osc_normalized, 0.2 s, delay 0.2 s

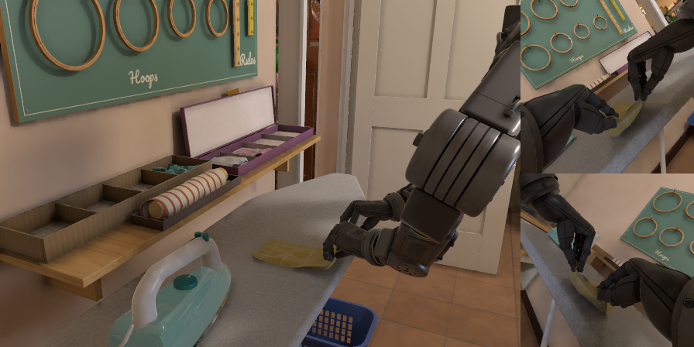R 372 144 932, 46 44 -77, 62 46 63, 0, tips 15 35 105, 22 42 105, 3 38 106, -10 38 102, -24 40 92. L 363 221 932, 50 -32 -80, -79 20 -58, 0, tips 13 -34 105, 22 -41 105, 2 -40 106, -10 -38 102, -23 -40 92. Base. Camera 79 1016 1366, 48 -82 -30, -86 -50 0

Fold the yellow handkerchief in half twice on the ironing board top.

[0.053, 0.005, 0.049, -0.009, 0.133, -0.028, 1.00, 0.000, 0.000, 0.000, 0.000, 0.000, 0.000, 0.000, 0.000, 0.000, 0.000, 0.000, 0.000, 0.000, 0.000, 0.000, 0.053, 0.008, 0.053, -0.019, 0.106, 0.003, 1.00, 0.000, 0.000, 0.000, 0.000, 0.000, 0.000, 0.000, 0.000, 0.000, 0.000, 0.000, 0.000, 0.000, 0.000, 0.000, 0.000, 0.000, 0.000]
